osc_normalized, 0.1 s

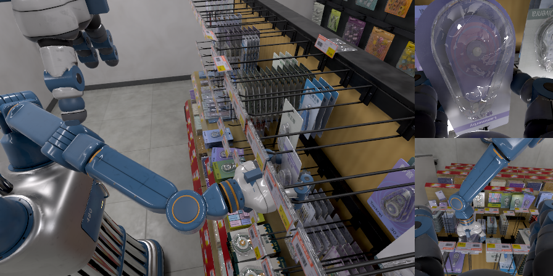R 415 -168 655, 0 0 -100, 0 100 0, 115, tips 0 -72 116, 15 70 117, -15 70 117. L 726 -204 430, 98 20 7, -20 98 -2, 40, tips 0 33 115, 15 -30 115, -15 -28 115. Camera 531 -449 783, 9 73 -68, 99 -15 -3

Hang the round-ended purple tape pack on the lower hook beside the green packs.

[0.000, 0.000, 0.000, 0.000, 0.000, 0.000, -1.00, 0.000, 0.000, 0.000, 0.000, 0.000, 0.000, 0.000, 0.000, 0.000, -0.062, 0.011, 0.000, 0.032, 0.083, 0.041, 0.56, 0.000, 0.000, 0.000, 0.000, 0.000, 0.000, 0.000, 0.000, 0.000]
